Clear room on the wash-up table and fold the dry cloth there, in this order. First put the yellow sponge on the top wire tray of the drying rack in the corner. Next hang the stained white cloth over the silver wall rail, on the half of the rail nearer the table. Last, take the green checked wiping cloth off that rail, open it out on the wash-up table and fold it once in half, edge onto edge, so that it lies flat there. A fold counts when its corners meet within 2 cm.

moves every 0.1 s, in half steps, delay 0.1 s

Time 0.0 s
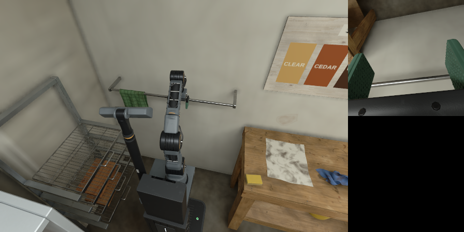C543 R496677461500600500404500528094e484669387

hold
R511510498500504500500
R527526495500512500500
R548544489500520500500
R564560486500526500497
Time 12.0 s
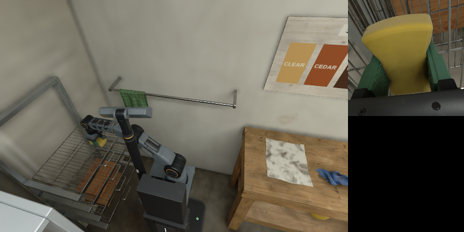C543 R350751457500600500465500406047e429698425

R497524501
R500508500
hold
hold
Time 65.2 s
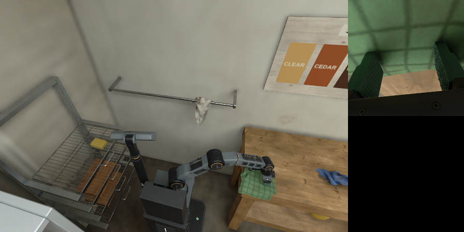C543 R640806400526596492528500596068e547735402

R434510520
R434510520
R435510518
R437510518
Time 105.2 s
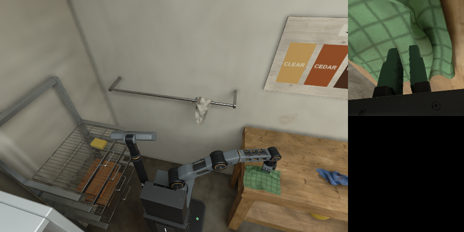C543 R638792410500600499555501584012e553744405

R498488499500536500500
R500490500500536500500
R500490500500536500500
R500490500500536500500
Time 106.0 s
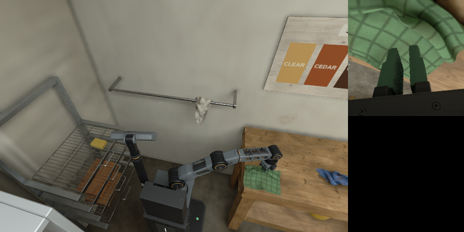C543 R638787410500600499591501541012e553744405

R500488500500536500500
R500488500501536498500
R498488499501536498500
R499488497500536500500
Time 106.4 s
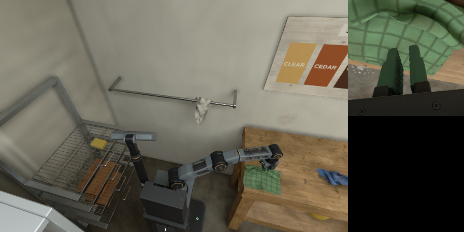C543 R638785410500600500599500514012e553745405

R501488498500536500500
R500490500500536500500
R500490500500534500500
R500492500500526500500
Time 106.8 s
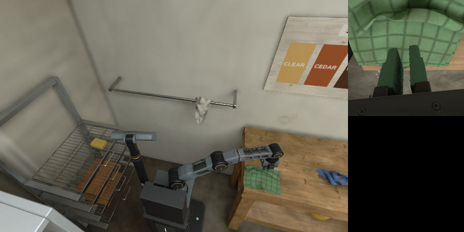C543 R637782409500600500599500486012e553745405

R500496500500518500500
R500496500500510500500
hold
hold
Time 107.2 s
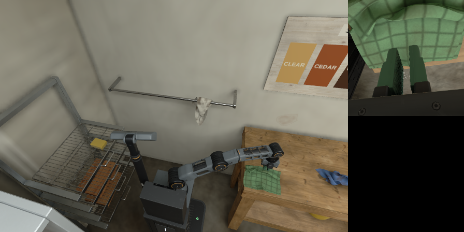C543 R637781409500600500596500472012e554746405

hold
R494520492500500500526
R489542482500502500540
R486554474500504500540
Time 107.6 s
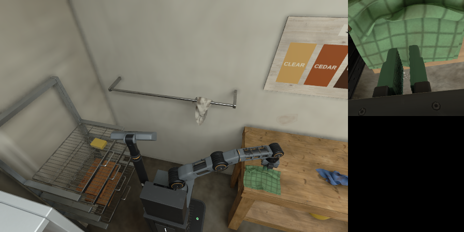C543 R637783409500600500596500472012e553744405

R486560472500504500540
R489558475500502500540
R491554482500502500540
R493548489500502500540
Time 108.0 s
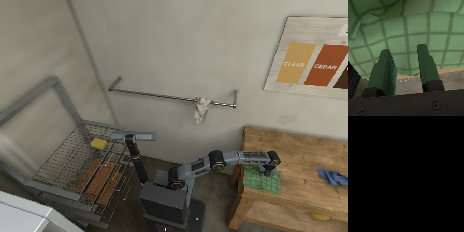C543 R634796403500600500595500469035e550739402

R494542492500500500540
R496538494500500500537
R497534497500500500500
R500520500500492500500
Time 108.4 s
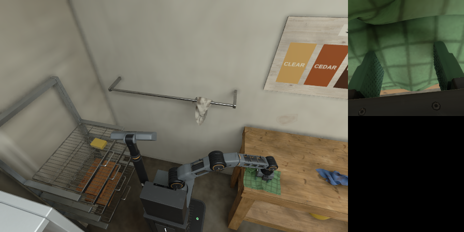C543 R633805401500600500595500469071e550739401

R503508503500484500500
R504508508500476500500
R505508510500472500500
R505508510500470500500
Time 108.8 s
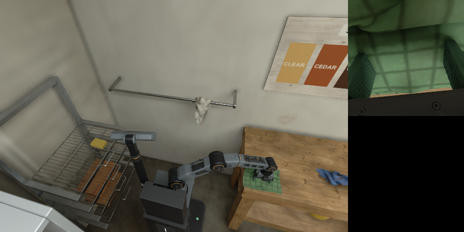C543 R633807402500600500598500479089e550740402

R505508510500468500500
R507508511500468500500
R507508511500470500500
R505508510500470500500
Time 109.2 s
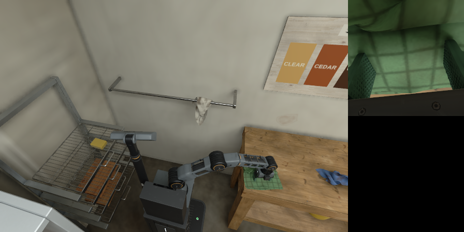C543 R634807404500600500600500501089e551741402

R505508510500468500500
R505508510500468500500
R503508510500468500500
R502508507500468500500
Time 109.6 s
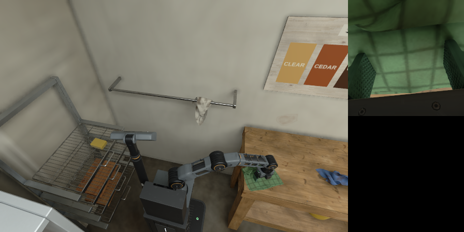C543 R635807406500600500597500523089e552742403

R502508507500468500500
R500508506500470500500
R500508506500470500500
R500508506500468500500
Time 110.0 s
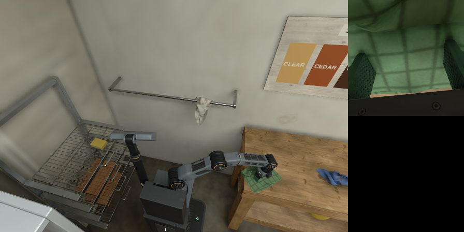C543 R635807407500600500590500544089e552742404

R500508506500468500500
R500508506500468500500
R500508506500468500500
R497508508500468500500
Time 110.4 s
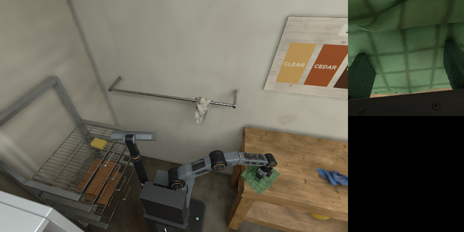C543 R635807408500600500577500563089e552742404

R496508507500470500500
R492508506500470500500
R490508505500470500500
R487508506500470500500
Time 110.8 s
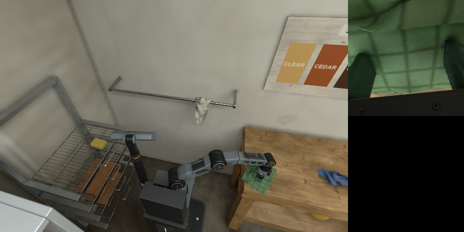C543 R634807409500600500561500579089e551741405

R487508506499470502500
R485508506501470503500
R481508506502472501500
R464508511500478500500
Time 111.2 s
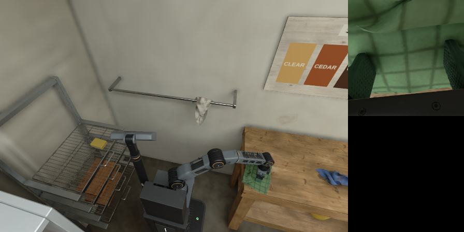C543 R632807410500600500543500590089e549738405

R448508516499484502500
R444508517
R445508517
R450508517500498500500
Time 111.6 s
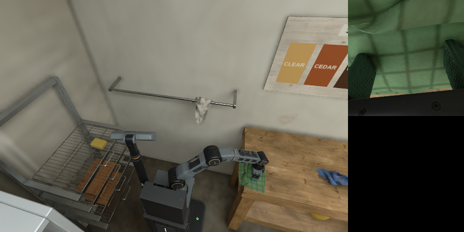C543 R623807413500600500532500595090e542730406

R457508513
R474508508501500503500
hold
hold
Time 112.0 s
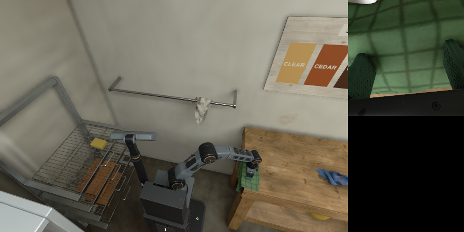C543 R615807415501600500531500595090e536725407

hold
hold
hold
hold
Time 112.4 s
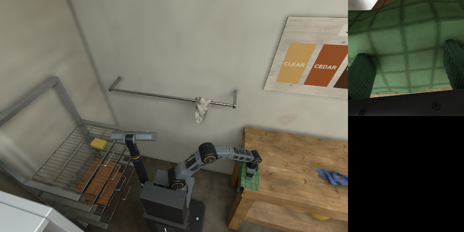C543 R614807415500600500532500595090e536725407

hold
hold
hold
hold
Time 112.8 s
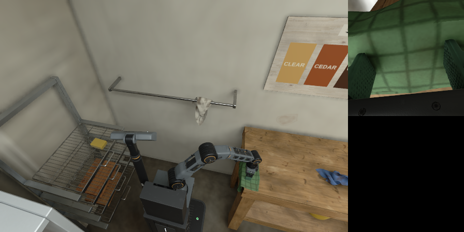C543 R614807415500600500532500595090e536725407

hold
R518508498
R536508493
R550508490
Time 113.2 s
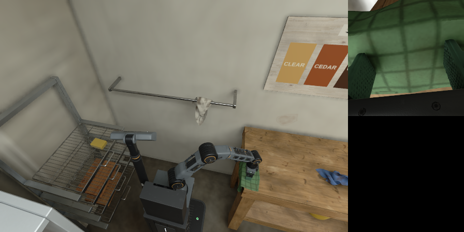C543 R616807415500600500531500595090e537726407

R555508489
R556508490
R556508490
R556508490
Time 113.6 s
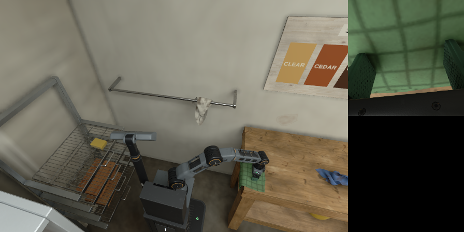C543 R626807413500600500532500595090e545734406

R557508488
R556506490499500497500
R555506489498500493500
R548506491497500490500
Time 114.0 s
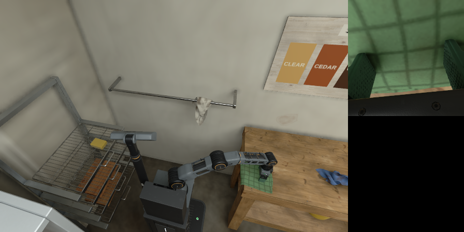C543 R638807411500600500532500595090e554746406

R539504492496500486500
R535504495495500484500
R533504497495500484500
R531504496494500485500
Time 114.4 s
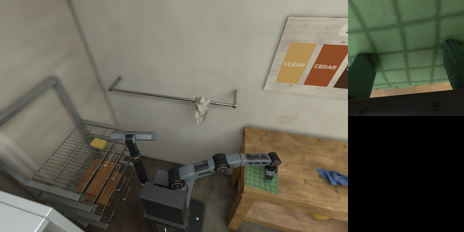C543 R647806409509600497532500595090e558753406

R528504497494500485500
R518504498
hold
hold
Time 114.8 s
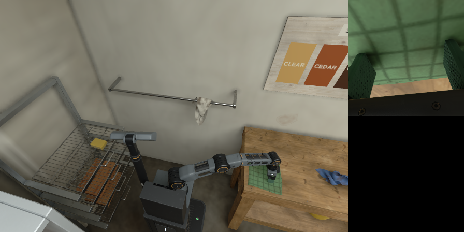C543 R652806408517598494532500595090e558754406

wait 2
R500486500
R495462502
R482434509500498500500
R468422514501498503500
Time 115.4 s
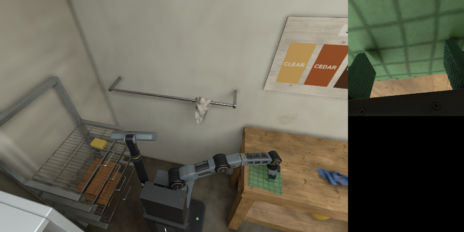C543 R651803408518598494532500595090e558753406

R448428522502500507500
R432440532503500510500
R421446538503498510500
R419452540504498512500
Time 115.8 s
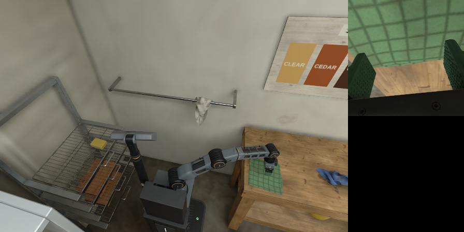C543 R641787413514599495531500595090e549739407

R417454539504498512500
R417456539504498512500
R417454539504498514500
R419454540504498514500
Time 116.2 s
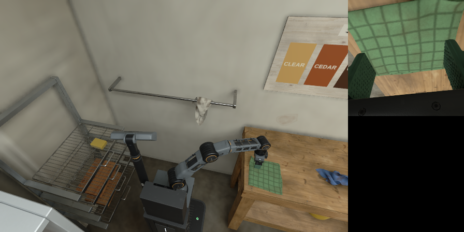C543 R623777422506600498530500596090e536725409

R421458538502498511500
R426460536502500511500
R442468527503500510500
R462478519502498507500
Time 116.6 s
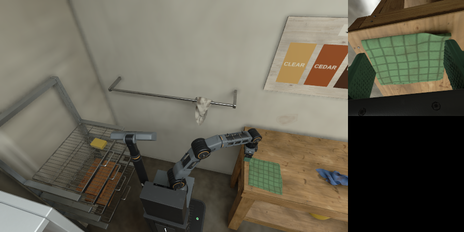C543 R606767430498600500529500596090e524717410

R480490510
hold
R500500500
hold
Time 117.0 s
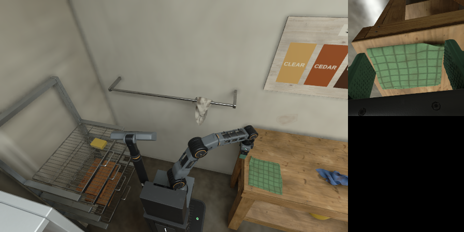C543 R601764432495600501528500596090e521716410

R504502501500502500492
R520514505
R542530508501500498472
R566546512499502497500
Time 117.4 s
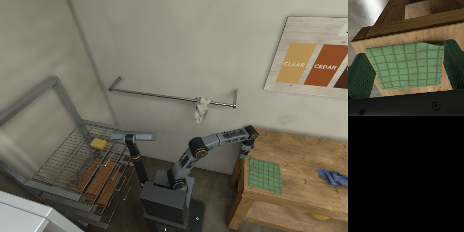C543 R602765433495600501528500596090e523717411

R580556515499502496460
R587562517499502496466
R589564518499502496460
R585566517499504496468
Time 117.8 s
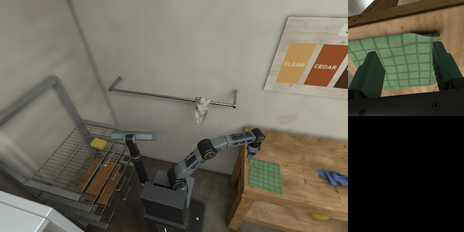C543 R618777436497600501530500596058e537727414

R578566514499504496473
R556562511
R535560508
R519554507
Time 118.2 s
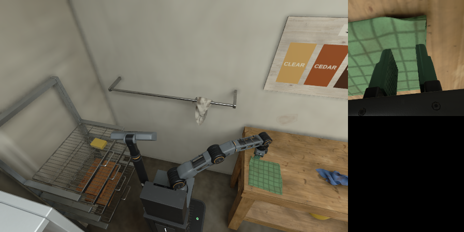C543 R634791439499600500532500595023e553747418

R507550504
R496540507
R487528508
R483520507
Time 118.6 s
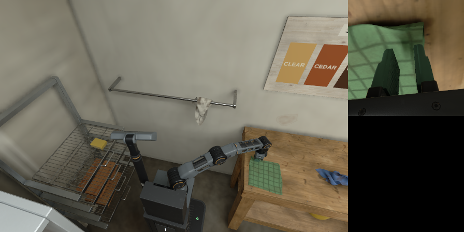C543 R636802440499600500532500595022e554750419

R482518504
R484518505
R485516506
hold
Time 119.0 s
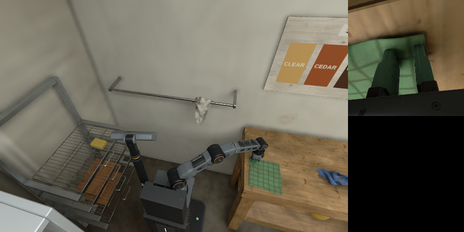C543 R632806441499600500532500595022e551745419

R496508501
hold
hold
R497486501499500502503
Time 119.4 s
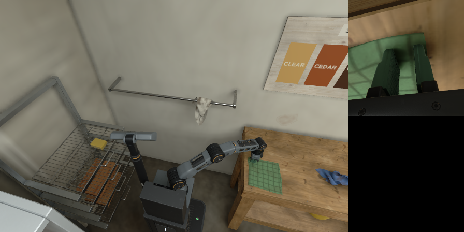C543 R632807441500600500532500595022e550744419

R493460502499500502513
R485430499
R474412495500498500529
R456412493
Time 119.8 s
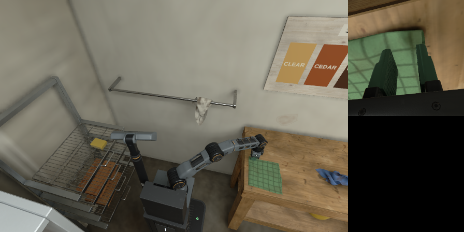C543 R629796441500600500531500595032e548741419

R438420489501498504532
R429424484
R427428483501498504530
R429430484501496504500
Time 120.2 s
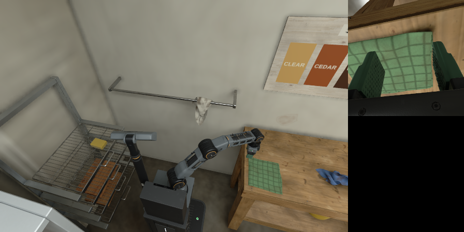C543 R616778439498600500530500595068e537727416

R433434485501498504519
R447450488501498504500
R463466491
R482482496
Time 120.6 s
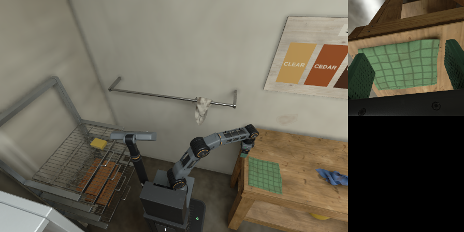C543 R603766436496600501528500596092e524718412

hold
hold
hold
hold
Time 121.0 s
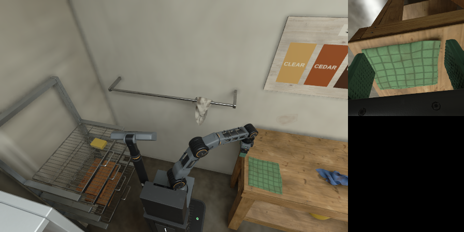C543 R602764436495600501528500596092e522717412

hold
hold
hold
hold
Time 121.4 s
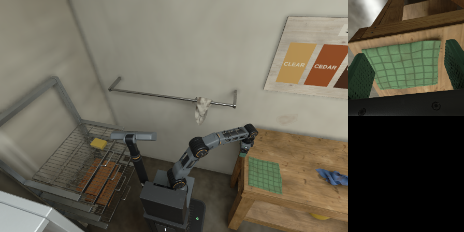C543 R602764436495600501528500596092e522717412

hold
hold
hold
hold
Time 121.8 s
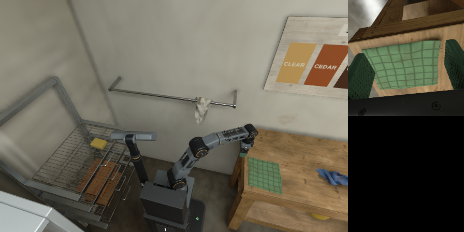C543 R602764436495600501528500596092e522717412

done
